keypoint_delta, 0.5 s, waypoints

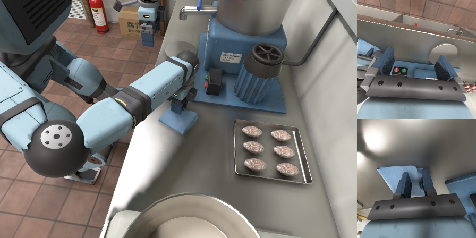R 28 558 474, -8 99 -12, 52 14 84, 28. L -77 403 674, 0 100 0, 14 0 99, 94. Camera 576, 4 80 60, 100 -5 0

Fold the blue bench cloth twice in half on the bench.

R500499500505501508495499492
